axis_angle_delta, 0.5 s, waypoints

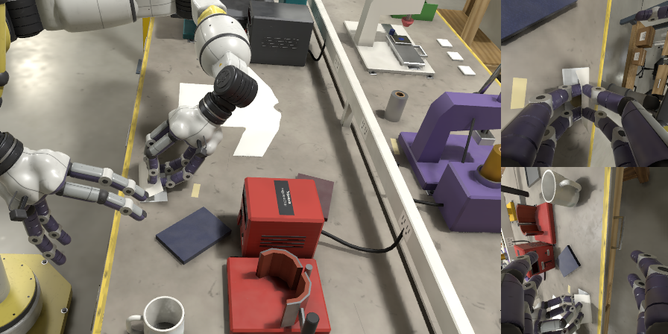R 684 -3 1000, 51 39 -77, -61 -47 -64, 202, tips 29 -117 235, 29 117 235, -29 117 235, -29 -117 235. L 602 282 924, -42 -42 -80, -59 -54 60, 0, tips 29 6 233, 29 -13 237, -29 -11 236, -29 7 233. Camera 1296 -501 1842, -35 68 -64, 83 54 12

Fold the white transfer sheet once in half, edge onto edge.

right position: 0.0 0.0 0.0; thumb: 0.0 0.0 0.0; index: 0.0 0.0 0.0; middle: 0.0 0.0 0.0; ring: 0.0 0.0 0.0
left position: 0.6 0.5 -1.3; rotation: 0.68 -0.73 0.00 6.4; gripper: 0.1; thumb: 0.0 -2.3 -1.2; index: 0.0 4.0 -2.1; middle: 0.0 3.7 -2.0; ring: 0.0 -3.3 -1.8
